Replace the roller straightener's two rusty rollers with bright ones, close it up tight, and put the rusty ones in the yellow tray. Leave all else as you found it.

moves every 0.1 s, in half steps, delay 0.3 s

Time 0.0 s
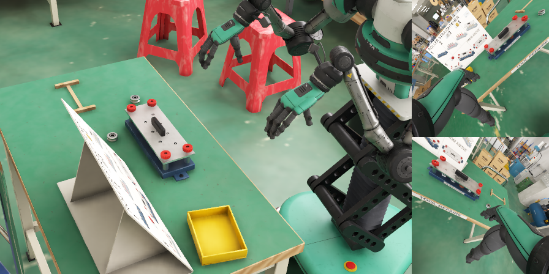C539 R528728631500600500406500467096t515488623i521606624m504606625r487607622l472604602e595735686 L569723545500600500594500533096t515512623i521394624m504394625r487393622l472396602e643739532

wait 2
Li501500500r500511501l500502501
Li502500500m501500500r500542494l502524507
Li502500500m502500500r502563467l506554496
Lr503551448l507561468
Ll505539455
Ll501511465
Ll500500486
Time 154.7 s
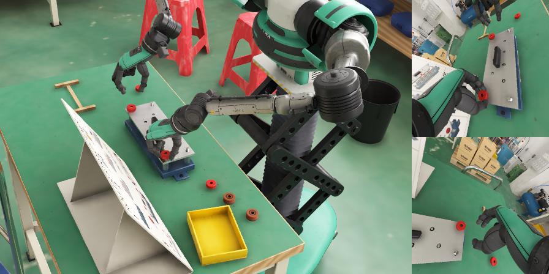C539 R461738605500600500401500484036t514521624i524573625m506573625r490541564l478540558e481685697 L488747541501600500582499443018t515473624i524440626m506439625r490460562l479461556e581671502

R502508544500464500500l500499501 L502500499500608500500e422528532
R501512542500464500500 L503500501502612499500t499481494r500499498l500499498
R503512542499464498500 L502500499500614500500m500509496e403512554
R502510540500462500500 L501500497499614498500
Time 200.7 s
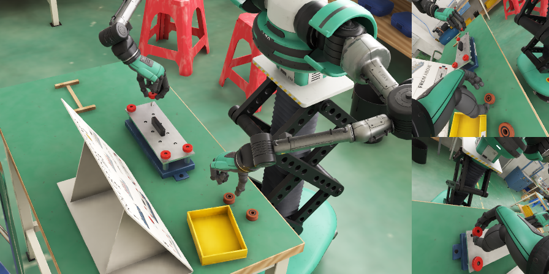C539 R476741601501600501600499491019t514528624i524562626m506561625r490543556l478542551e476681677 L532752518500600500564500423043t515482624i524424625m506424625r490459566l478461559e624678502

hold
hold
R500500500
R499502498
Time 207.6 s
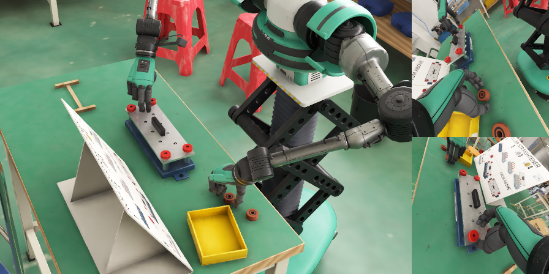C539 R474746598500600500488500401037t507520623i523572625m507573625r490541566l478539560e483678703 L531762517500600500564500423044t515483625i524423625m506424625r490459566l478461559e620680501

R469498469t505510500
R452502493t501512500 Li500501500
R455502522t495510499 Lm499500500
R470504544t492503500e515494533 Lt501501500
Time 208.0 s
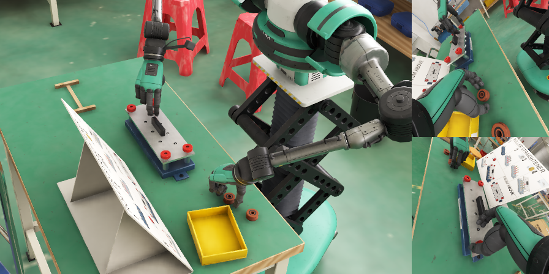C539 R478746591500600500488500401045t519513625i523572625m507573625r490541566l478539560e480678696 L531762517500600500564500423044t515482624i524423625m506423625r490459566l478461559e620680501

R502504549t491495501e518490542
R531504542t493489502 Le497496499
R549504515t498486502 Lt500501500i500499500
R554502485t505485502 Lm501500500
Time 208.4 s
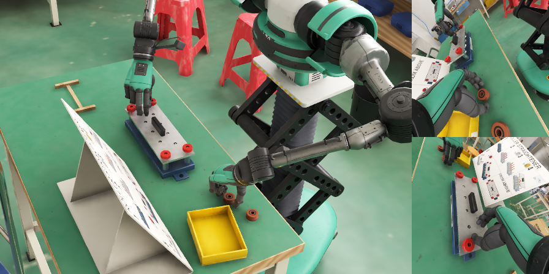C539 R470745594500600500488500401024t517534622i523572625m507573625r490541566l478539560e482677701 L531762517500600500564500423043t515482624i524424625m506423625r490459566l478461559e620679501

R534500461t511493501
R500498451t512502501
R467500465t508508500
R449502490t502511500
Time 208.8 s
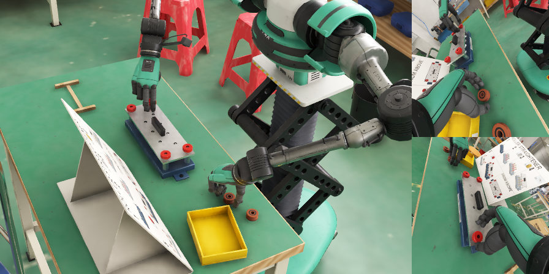C539 R479746596500600500488500401045t508513624i523572625m507573625r490541566l478539560e482677701 L531762518500600500564500423044t515483624i524424625m506424625r490459566l478461559e620679501

R452502521t495511499
R468506545t489505500
R498508550t490496501 Lt499501500
R530508540t491488502
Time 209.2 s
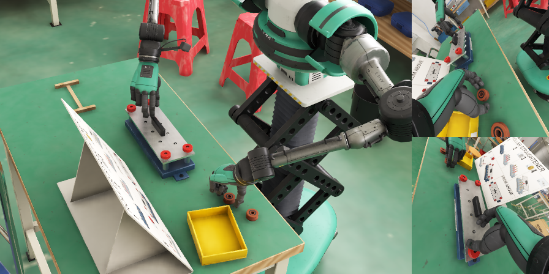C539 R473746590500600500488500401034t527523624i523572625m507573625r490541566l478539560e481678697 L532762517500600500564500423044t515482624i524423625m507424625r490459566l478461559e620679501

R548506514t497485503
R550506485t503484502
R531502464t509492502
R506500455t512502501
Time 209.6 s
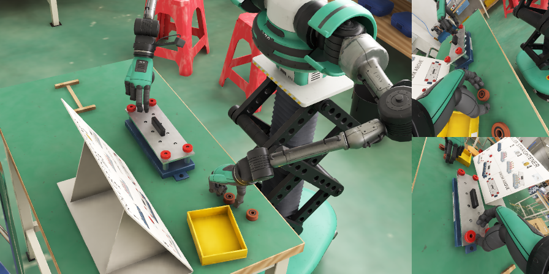C539 R472746597499600499488499401025t509532622i523572625m507573625r490541566l478539560e483678703 L531762517500600500564500423044t516483624i524424625m507424625r490459566l478461559e620679501

R474498467t510510501e485494467
R452498486t504517500
R450498515t496520499
R465500537t491517499 Lt501500500i499501500
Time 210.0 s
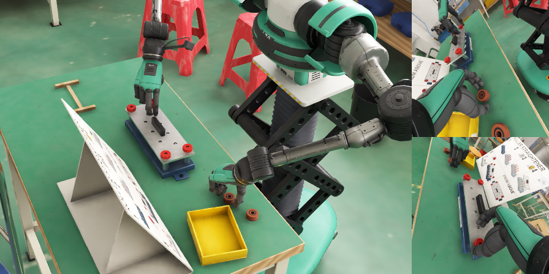C539 R478747592500600500488500401053t518504625i523572625m507573625r490541566l478539560e481678697 L532762518500600500564500423044t515483624i524423625m507424625r490459566l478461559e620679501

R490500540t485515499
R511502534t480508500
R525502510t478500500 Li500501500
R530504484t480494501
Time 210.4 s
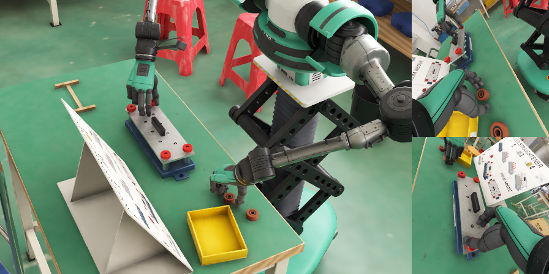C539 R473746595501600500487500401033t538525623i523572625m507573625r490541566l478539560e483678701 L532762517500600500564500423044t515482624i523423625m507424625r490459566l478461559e620679501

R516502464t479494500
R492502456t481497499e481496456
R467502470t485499499
R449500496t487499499 Li501499500
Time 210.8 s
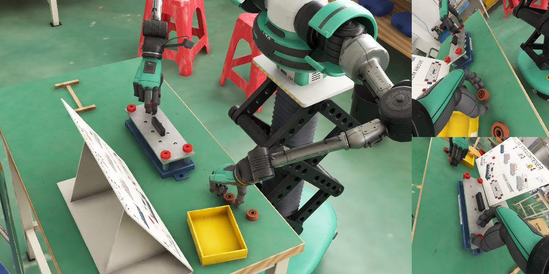C539 R479747595500600500488500401032t518526623i523572625m507573625r490541566l478539560e482679700 L531762517500600500564500423043t515483624i523425625m507424625r490459566l478461559e620679501

R458502525t494496500
R478498543t508497501 Lt499500500
R508498542t512498502
R534498532t511499501
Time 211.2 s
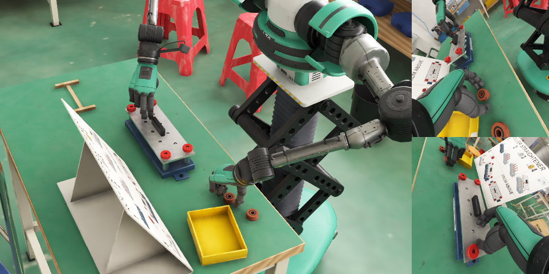C539 R472747590500600500488500401033t502524623i523572625m507573625r490541566l478539560e481678697 L531762517500600500564500423043t516483624i524424625m507424625r490459566l478461559e620679501

R543498507
R542498482t506500500 Li500499501
R523498459t508503500 Lt499500501
R496498450t507507500e478494453
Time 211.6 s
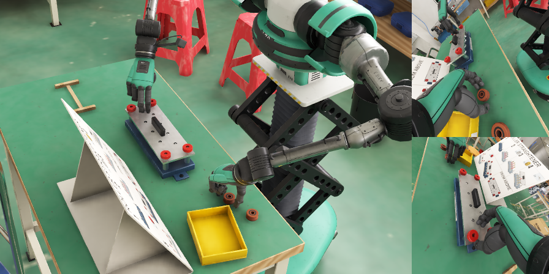C539 R474747598500600500488500401037t509520624i523572625m507573625r490541566l478539560e484678704 L531762517500600500564500423043t515483624i524424625m507424625r490459566l478461559e620679501

R467498465t503509500 Lt501500500i500498500
R451498489t499509499 Lt501500499
R455498517t494506499
R473500541t491500500 Lt500501500
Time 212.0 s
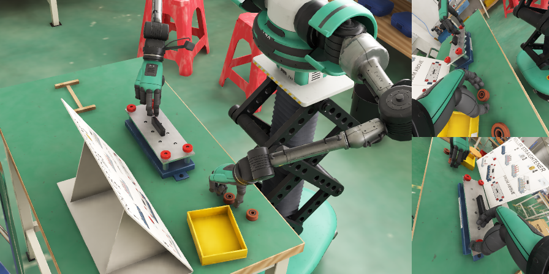C539 R477747591500600500488500401040t521517625i523572625m507573625r490541566l478539560e480678697 L532762517500600500564500423043t514482625i524424626m507424625r490459566l478461559e620679501

R504502544t493495501
R531502537t495490502
R533500526t499488502
R522502524t505482504 Li499499500
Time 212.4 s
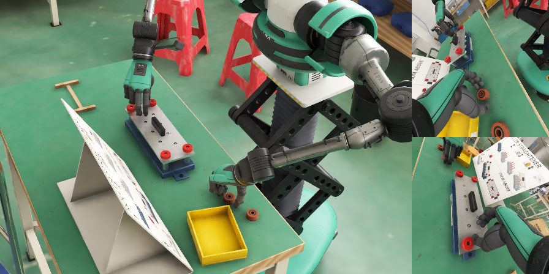C539 R470746595500600500488500401026t515531623i523572625m507573625r490541566l478539560e483678701 L531762517500600500564500423044t515483624i524424626m507424625r490459566l478461559e620679501

R512506521t510478505
Rt513479504 Lt499500500
R501502502t506495500
Rt501504499
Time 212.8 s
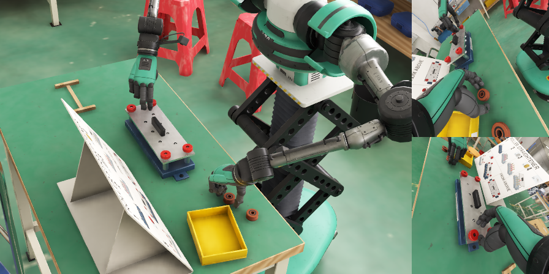C539 R474745600500600500488500401032t507526623i523572625m507573625r490541566l478539560e485678706 L531762517500600500564500423044t516483624i524423626m507424625r490459566l478461559e620679501

Rt498507499
Li501500500
Rt499502500i500499500m500499500
Rt500504500i500496500m500495500
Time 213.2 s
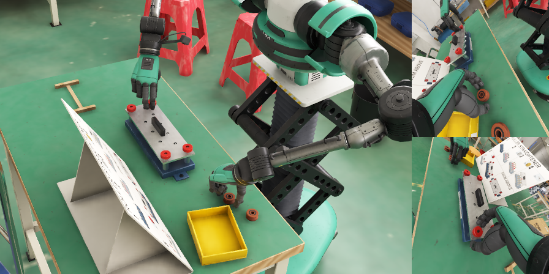C539 R475746601500600500488500401040t516517624i523572625m507573625r490541566l478539560e485678706 L531762517500600500564500423044t515483624i523423625m507424625r490459566l478461559e620679501

R501500497t500504500
Rt500504500i500496500m500495500
Rt500504500i500496500m500495500
Rt500504500i500496500m500495500
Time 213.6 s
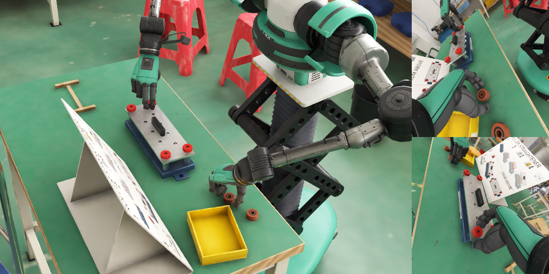C539 R475746601500600500488500401031t515523624i523569625m507569625r490541566l478539560e485678706 L531762517500600500564500423044t515483624i524423625m507424625r490459566l478461559e620679501

Rt500504500i500496500m500495500
Rt500499500i500496500m500495500
Ri500496500m500495500
Rt500501500i501500500m500499500
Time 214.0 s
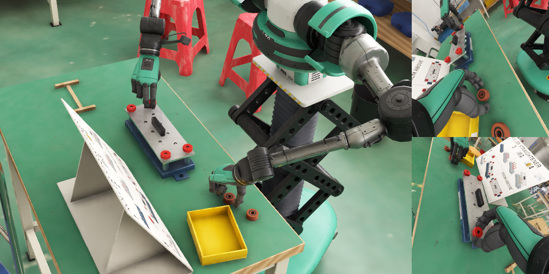C539 R475746600500600500488500401023t515526625i523564625m507563625r490541566l478539560e485678706 L531762517500600500564500423044t515483624i524423625m507424625r490459566l478461559e620679501

Rt500509498i500498499m499497498r500500499l501500499
Rt501517496i499494498m499494497r500500497l501500497
Rt502522494i498491497m499490495
Rt502520494r500500497l501500497
R502500499t502520494i498490497m500490496r500500497l500500498
Rl500500498
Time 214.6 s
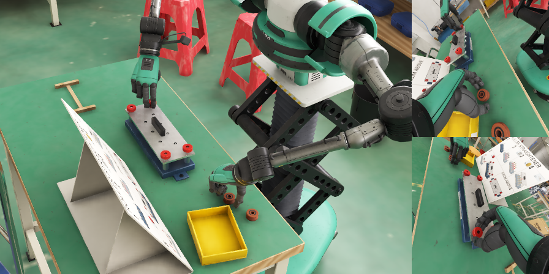C539 R475746601500600500488500401019t515528624i524562625m506561625r490541564l479539558e485678706 L531762517500600500564500423044t515483624i524423625m507424625r490459566l478461559e620679501

Rr500500497l500500498
R502500499l500501498
Rr500501497l500501498 Li500501499
hold
R503500501i499491497r500501498l500501498 Lt499500501i500501500
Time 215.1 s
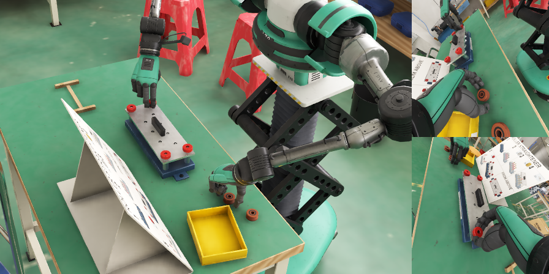C539 R475746600500600500488500401018t514528624i523562625m506561625r490540559l479540554e485678706 L531762517500600500564500423044t515483624i524423625m507424625r490459566l478461559e620679501

Li500499501
R504500500500502500500r499501498
R503502501502526499500 Lt499500500
R503502501502556499500
R503502501502578499500
R501502502500592500500t507519494m499488495r500501499l500501500
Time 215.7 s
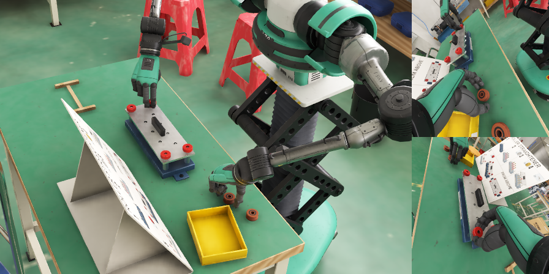C539 R475746601500600500481500402018t513528624i524562625m506561625r490542556l478541551e485678706 L531762517500600500564500423044t515482625i524423626m507424625r490459566l478461559e620679501

R499502503500604500500 Lt499501499
R499502503501610502500t512519494m499486494e469524426
R497502503501614502500
R496502506503616501500e472528393 Li500501500
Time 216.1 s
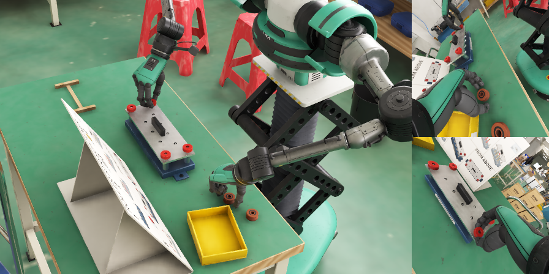C539 R476746600501600500427501432018t509530623i524560625m507564626r490543556l478542551e483682701 L532762517500600500564500423043t515482625i524423626m507424625r490459566l478461559e620679501

R497502508502612499500t512518495i499495498 Lt501500500
R499500509503576501500t514517495i498495498m498482492
Rt517518495 Li499502499
R501502513504510500500t510516495m498482493
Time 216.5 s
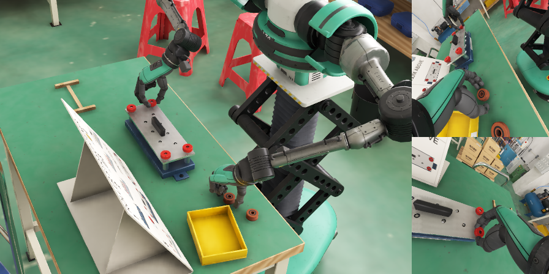C539 R476746600501600498400501505016t507531623i525558624m508565626r490543556l478542551e478688681 L532762517500600500564500423044t514483624i524423626m507424625r490459566l478461559e620679501

R501500513t504515495i498498499m498482492
Lt500500501i500499501
Rt496510497i499498499m499489496 Lt500498501i501501501m500502501
Rt498502499i500499500m500496499 Lt500495500i501504500m500504500
